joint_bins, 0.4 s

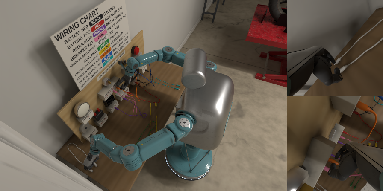R joints 106 6 -83 69 -89 68 -9, 613 110 1032, 33 86 -39, -3 -41 -91, 9, tips 18 30 106, 18 65 108, 6 44 73. L joints 111 65 -124 78 -118 74 -76, 514 593 834, -5 0 -100, -14 -99 0, 10, tips 18 -29 106, 18 -65 108, 6 -44 74. Torso joints 233. Base. Camera 15 678 1927, 35 -52 -78, -87 -49 -6

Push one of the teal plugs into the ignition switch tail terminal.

145 157 121 195 117 146 194 25 128 128 128 128 128 128 128 128 128 128 128 128 128 128 128 128 27 128 128 128 128 128 128 128 128 128 128 128 128 128
